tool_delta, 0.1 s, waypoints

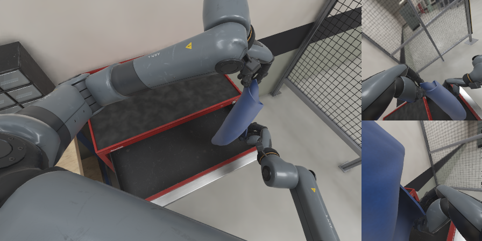R 239 632 351, -55 58 60, 73 -1 68, 28, tips 17 23 123, 25 68 125, 6 68 124, -14 68 121. L 174 365 348, 0 100 -1, -89 0 -46, 0, tips 17 -48 123, 25 -61 125, 6 -47 125, -13 -48 121. Camera 1644, 0 84 54, 100 0 0

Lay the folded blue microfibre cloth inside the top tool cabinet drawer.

R499500499500500500487t500506500i500492500m500492500r500492500 L500500500500500500501t505469482i498520492m500510494r500500500
